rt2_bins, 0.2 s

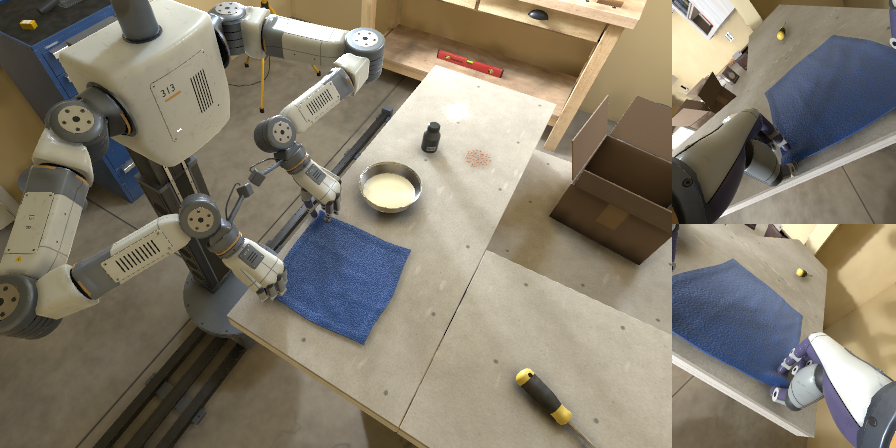R 499 -211 1086, 7 1 -100, 100 6 7, 13, tips 15 22 124, 16 58 126, 6 44 74, -10 40 66, -22 39 59. L 486 -5 1087, 7 0 -100, -100 -6 -7, 12, tips 15 -23 124, 16 -56 126, 6 -43 75, -10 -40 66, -21 -39 59. Base. Camera 828 -480 1853, -32 50 -81, 85 53 -1

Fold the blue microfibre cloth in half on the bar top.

0 128 128 129 128 128 128 228 128 128 128 128 126 127 128 128 128 128 128 128 128 128 128 128 128 128 128 128 128 234 128 128 128 129 131 127 128 128 128 128 128 128 128 128 128 128 128 128
